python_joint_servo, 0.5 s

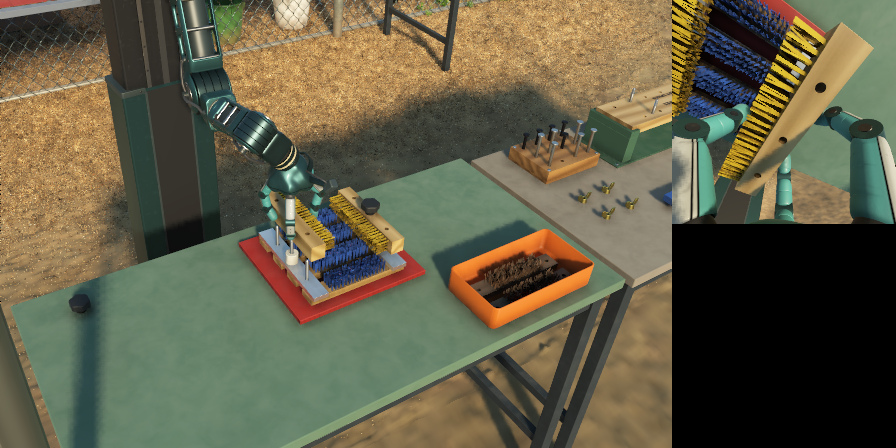R joints 8 13 93 42 -104 97, 452 23 150, 0 1 -100, -7 -100 -1, 74, tips 0 -52 152, 36 21 151, -36 21 151. Torso joints 835. Base. Camera 1438 -613 1044, -63 48 -61, 58 81 4
arm.servo_j([0.136, 0.221, 1.622, 0.737, -1.819, 1.699])
arm.gripper.move(0.074)
arm.move_thumb(0.000, -0.052, 0.152)
arm.move_index(0.036, 0.021, 0.151)
arm.move_middle(-0.036, 0.021, 0.151)
torso.move(0.835)
base.move(0.000, 0.000, 0.000)

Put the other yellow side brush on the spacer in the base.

arm.servo_j([0.143, 0.221, 1.574, 0.739, -1.785, 1.662])
arm.gripper.move(0.059)
arm.move_thumb(0.000, -0.035, 0.150)
arm.move_index(0.026, 0.016, 0.149)
arm.move_middle(-0.026, 0.016, 0.149)
